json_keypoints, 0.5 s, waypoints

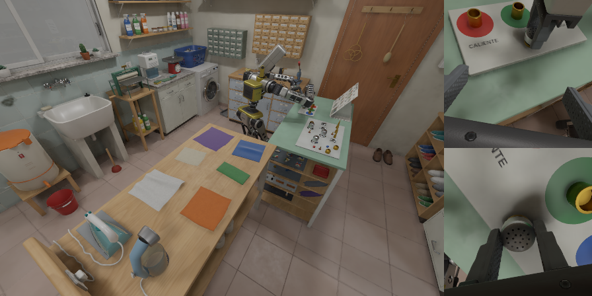R 475 -279 890, 0 0 -100, 11 -99 0, 37. L 519 -142 952, -11 -77 -63, -99 14 0, 110. Base. Camera -1332 -1322 1797, 44 64 -63, 83 -56 1
{"right": {"points": [475.1, -279.2, 1010.1, 472.1, -250.8, 890.1, 478.5, -307.5, 890.1]}, "left": {"points": [532.9, -49.5, 1027.1, 455.1, -132.3, 951.5, 583.8, -151.1, 951.5]}, "base": [0.0, 0.0, 0.000]}

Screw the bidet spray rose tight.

{"right": {"points": [473.7, -280.0, 1010.2, 494.9, -262.9, 890.2, 452.8, -297.2, 890.2]}, "left": {"points": [532.6, -49.6, 1027.3, 454.8, -132.4, 951.6, 583.5, -151.2, 951.7]}, "base": [-0.1, 0.0, 0.000]}
